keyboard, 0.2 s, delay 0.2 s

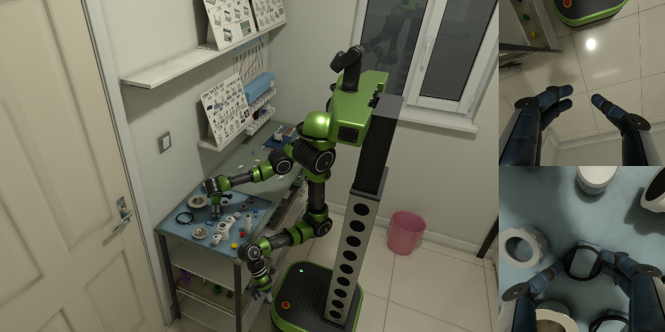R -169 1179 1314, 0 100 0, -3 0 -100, 53, tips 0 -35 145, 12 35 147, -12 35 147. L 49 1217 821, 0 100 0, 68 0 -73, 26, tips 0 22 146, 12 -21 146, -12 -21 146. Base. Camera 1980, 0 56 83, 100 0 0

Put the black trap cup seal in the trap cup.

R> d16 r31 w32 q1 x15 L> x1
